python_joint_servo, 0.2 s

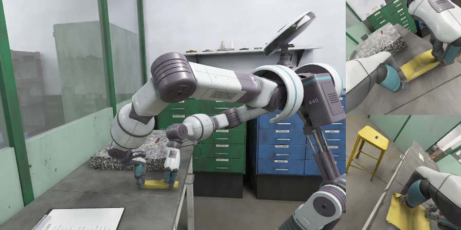R joints 88 -19 -92 81 80 -57 -41, 340 519 866, 11 12 -99, -69 73 1, 0, tips 21 47 153, 25 67 156, 9 55 80. L joints 39 104 -56 101 151 -39 -86, 443 618 865, -7 -5 -100, -69 73 1, 0, tips 22 -46 154, 25 -65 155, 9 -56 81. Torso joints 473. Camera -532 1104 1401, 80 -56 -19, -58 -81 -4
right.servo_j([1.528, -0.340, -1.606, 1.410, 1.396, -0.995, -0.711])
right.gripper.move(0.000)
right.move_thumb(0.021, 0.047, 0.153)
right.move_index(0.025, 0.067, 0.156)
right.move_middle(0.009, 0.055, 0.080)
left.servo_j([0.687, 1.822, -0.972, 1.756, 2.640, -0.672, -1.496])
left.gripper.move(0.000)
left.move_thumb(0.022, -0.046, 0.154)
left.move_index(0.025, -0.065, 0.155)
left.move_middle(0.009, -0.056, 0.081)
torso.move(0.473)

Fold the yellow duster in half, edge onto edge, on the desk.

right.servo_j([1.532, -0.342, -1.609, 1.422, 1.373, -0.987, -0.676])
right.gripper.move(0.018)
right.move_thumb(0.022, 0.029, 0.153)
right.move_index(0.023, 0.086, 0.156)
right.move_middle(0.009, 0.056, 0.089)
left.servo_j([0.737, 1.820, -1.009, 1.755, 2.620, -0.685, -1.483])
left.gripper.move(0.019)
left.move_thumb(0.022, -0.029, 0.153)
left.move_index(0.022, -0.086, 0.155)
left.move_middle(0.009, -0.057, 0.090)
